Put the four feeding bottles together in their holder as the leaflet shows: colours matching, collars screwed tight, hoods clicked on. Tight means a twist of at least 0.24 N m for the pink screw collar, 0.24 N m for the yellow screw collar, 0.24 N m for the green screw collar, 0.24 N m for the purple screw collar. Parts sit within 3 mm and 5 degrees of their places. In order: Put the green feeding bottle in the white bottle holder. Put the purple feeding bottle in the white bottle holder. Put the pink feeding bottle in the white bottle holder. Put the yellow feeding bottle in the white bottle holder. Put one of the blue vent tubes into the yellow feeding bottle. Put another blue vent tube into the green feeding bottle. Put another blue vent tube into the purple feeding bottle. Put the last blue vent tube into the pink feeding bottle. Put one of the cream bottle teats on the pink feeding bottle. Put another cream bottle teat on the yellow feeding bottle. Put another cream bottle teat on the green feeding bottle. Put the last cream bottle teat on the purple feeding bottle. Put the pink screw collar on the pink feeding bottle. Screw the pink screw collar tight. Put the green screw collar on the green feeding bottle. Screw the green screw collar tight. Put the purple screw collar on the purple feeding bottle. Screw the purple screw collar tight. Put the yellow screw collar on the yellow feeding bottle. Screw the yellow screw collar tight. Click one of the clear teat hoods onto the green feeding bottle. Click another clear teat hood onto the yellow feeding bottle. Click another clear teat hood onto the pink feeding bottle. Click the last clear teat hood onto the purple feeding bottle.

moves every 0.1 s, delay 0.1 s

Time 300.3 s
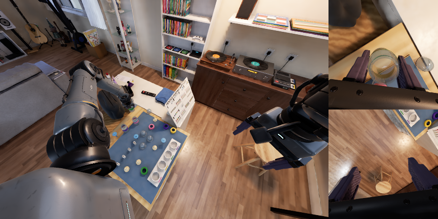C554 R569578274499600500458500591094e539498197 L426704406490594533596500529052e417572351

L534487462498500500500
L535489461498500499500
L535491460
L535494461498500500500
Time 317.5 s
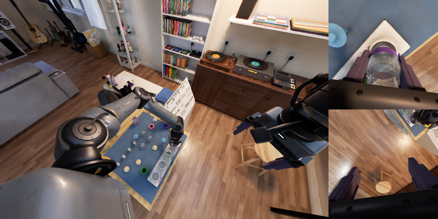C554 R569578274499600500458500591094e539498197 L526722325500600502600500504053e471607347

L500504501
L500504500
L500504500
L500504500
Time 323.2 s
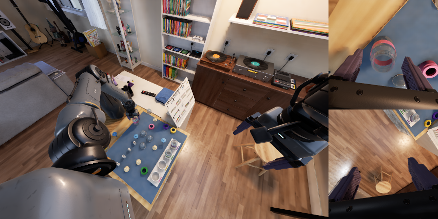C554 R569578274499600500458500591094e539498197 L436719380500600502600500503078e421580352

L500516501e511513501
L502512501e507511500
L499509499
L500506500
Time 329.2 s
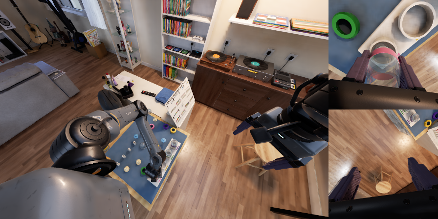C554 R569578274499600499458500591094e539498197 L490721268500600500600500504053e466622337

L501504500501500500500
L500504501
L500504500
L499505500
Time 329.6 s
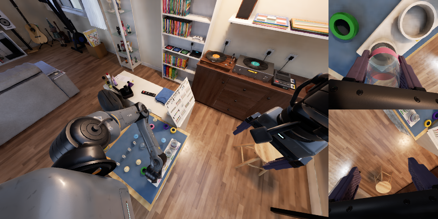C554 R569578274499600500458500591094e540498197 L491723268500600503600500504053e467624335

L499505500
L499504500
L500504500
L500504500
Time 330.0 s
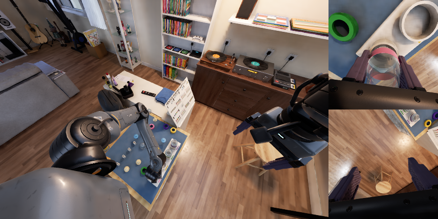C554 R569578274499600500458500591094e540498197 L490725268500600503600500504053e467625335

L500500500
hold
hold
hold
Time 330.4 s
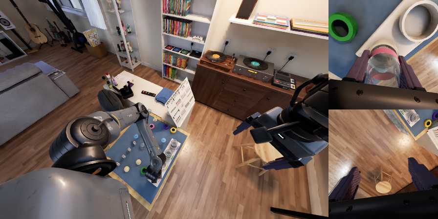C554 R569578274499600500458500591094e540498197 L490726268500600503600500504053e467625335

hold
hold
L500500500500500500525
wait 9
L500499499
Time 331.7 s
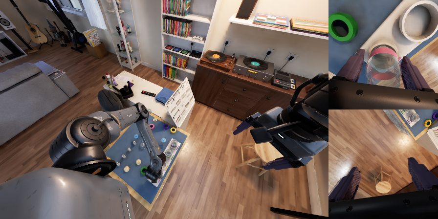C554 R569578274499600500458500591094e540498197 L490726268500600503600500504078e467625335

L500492500
L501484500
L501475501
L501469500
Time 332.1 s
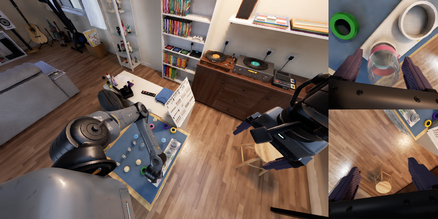C554 R569578274499600500458500591094e540498197 L490722268500600503600500504078e467624336

L499469502
L496473503
L486477507
L475480511
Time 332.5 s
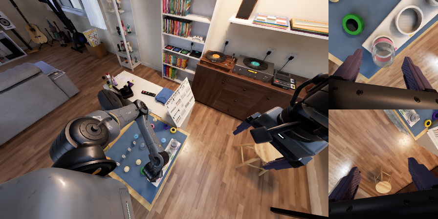C554 R569578274499600500458500591094e540498197 L489707269500600502600499504078e465620339

L464485516
L457490519
L454494521
L455496522
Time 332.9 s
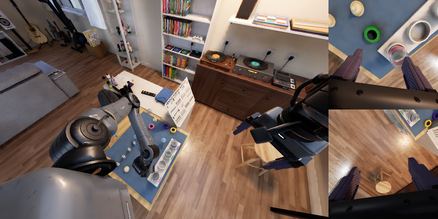C554 R569578274499600500458500591094e540498197 L475702275500600503600500504078e453613346

L457498521499500500500e434452511
L459499521e443455503
L459500521
L458501523
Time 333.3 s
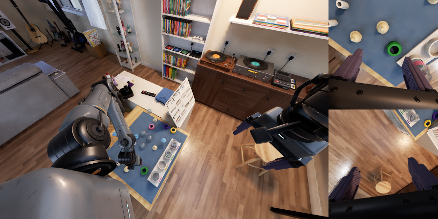C554 R568578274499600500458500591094e540498197 L455701284499600502600501504078e426594350

L454502524
L453503524
L453504524
L453504523
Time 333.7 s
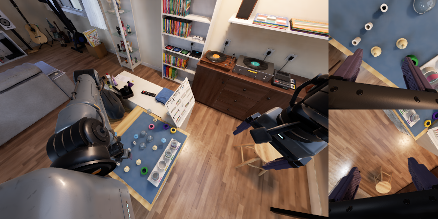C554 R569578274499600500458500591094e540498197 L435702294499600502600501504078e416579350

L452505522
L452506522
L453506521
L454506522
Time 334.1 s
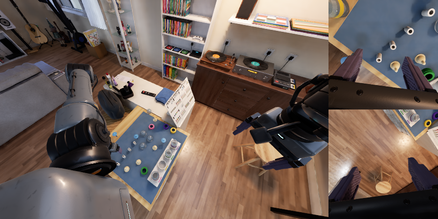C554 R569578274499600500458500591094e540498197 L414704304500600502600500504078e413573349

L454508522
L455508521
L460508518
L467507515
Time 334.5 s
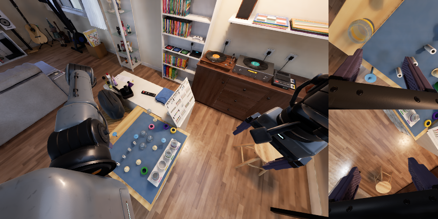C554 R569578274499600500458500591094e540498197 L393707314500600502600500504078e412574349

L475506512
L482506508
L488506505
L493506504
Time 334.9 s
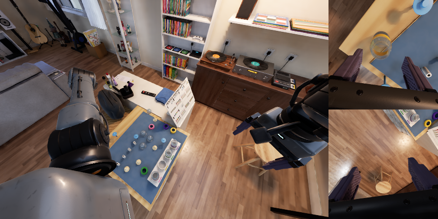C554 R569578274499600500458500591094e540498197 L381710319500600502600500504078e412579348

L495504503
hold
hold
hold
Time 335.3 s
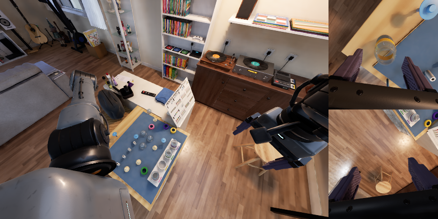C554 R569578274499600500458500591094e540498197 L379712320500600502600500504078e411582347

L502507498
L504515497
L504524497
L502528499
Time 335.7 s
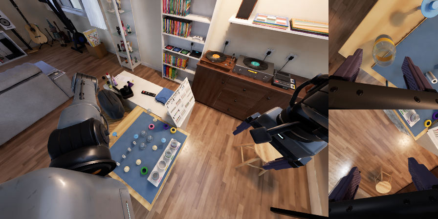C554 R569578274499600500458500591094e540498197 L380716319500600502600500504078e412584347

L501527499
L500523501
L500517501
L500512499
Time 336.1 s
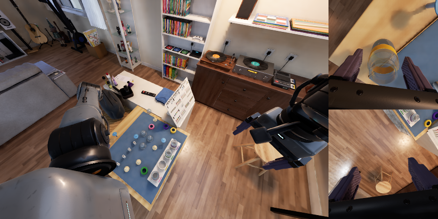C554 R569578274499600500458500591094e540498197 L380728319500600502600500504078e412595344

L499508499
L499506500
hold
hold
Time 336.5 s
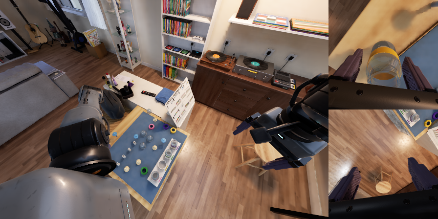C554 R569578274499600500458500591094e540498197 L380731319500600502600500504078e413599342

hold
L500500500500500500466
hold
hold
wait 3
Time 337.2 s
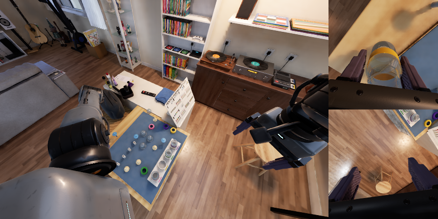C554 R569578274499600500458500591094e540498197 L380731319500600502600500504056e413599342

hold
hold
L500495500
L500487500
L504481500
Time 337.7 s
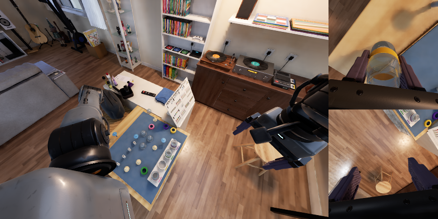C554 R569578274499600500458500591094e540498197 L380730319500600502600500504053e413598343

L510480499
L520483496
L531485492
L541487489499500500500
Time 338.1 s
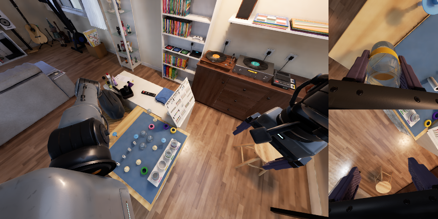C554 R569578274499600500458500591094e540498197 L386721318499600502600500504053e413587347

L548488488498500500500
L551489487498500499500
L551490485498500499500
L550491485498500500500
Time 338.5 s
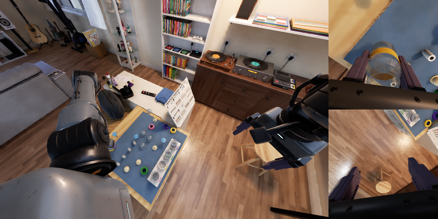C554 R569578274499600500458500591094e540498197 L405716313500600500600500504053e414580349

L550492485498500500500
L551493486498500500500
L553494485498500500500
L553495486498500500500
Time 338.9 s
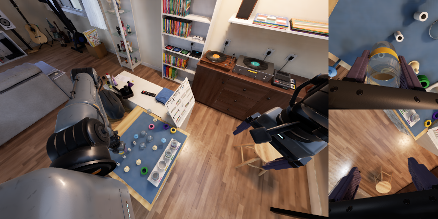C554 R569578274499600500458500591094e540498197 L428713307500600497600500504053e415579350

L552496486497500500500
L552497486
L553497486498500500500
L553498485498500500500e528526503
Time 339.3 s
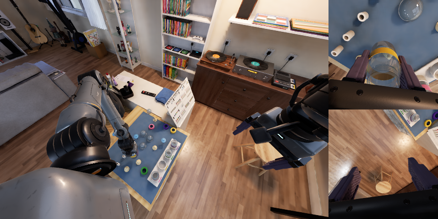C554 R569578274499600500458500591094e540498197 L451711301500600494600500504053e421585351

L552499486498500500500
L552500486
L550502486498500501500
L549504486
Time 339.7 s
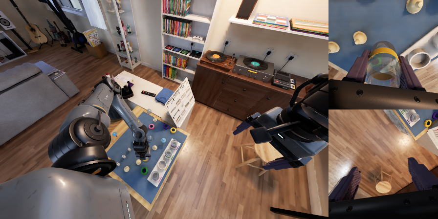C554 R569578274499600499458500591094e540498197 L475710295501600492600499504053e434597351

L545505488499500500500
L539506489499500500500
L531507492
L522507493
